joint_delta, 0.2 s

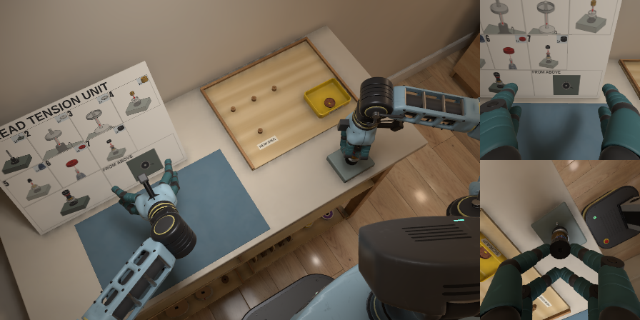R joints 52 70 -54 126 -100 96 83, 383 -268 99, 0 0 -100, -85 53 0, 22, tips 18 -18 131, 19 19 131, -19 6 127, -19 -6 127. L joints 72 69 -87 132 -159 66 -10, 530 222 151, 82 1 -57, 0 -100 0, 112, tips 19 66 131, 19 -66 131, -19 -66 131, -19 66 131. Torso joints 622. Base. Camera 109 214 1062, 36 -21 -91, -50 -86 0

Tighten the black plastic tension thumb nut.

R498497507492500504623485t500515494i499478490m500490495r500510495 L500501500501500499500500
